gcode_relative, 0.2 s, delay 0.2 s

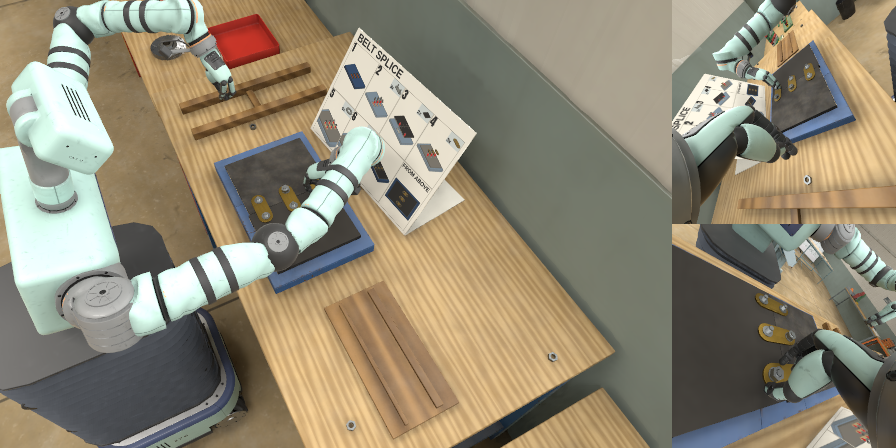R 587 -36 910, 0 0 -100, -74 67 0, 19, tips 13 18 104, 12 62 106, 5 36 62. L 470 270 1004, -1 1 -100, -42 91 1, 0, tips 11 -47 100, 16 -33 102, 4 -37 103. Base. Camera 290 -717 1887, 25 50 -83, 90 -44 0

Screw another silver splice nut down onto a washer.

T1 G91 G1 X0.0 Y0.0 Z0.0 A0.0 B0.0 C0.0 S9.3
T1 M100 (thumb) 0.0 1.1 0.0
T1 M100 (index) 0.5 -3.4 0.1
T2 G91 G1 X0.0 Y0.3 Z-0.1
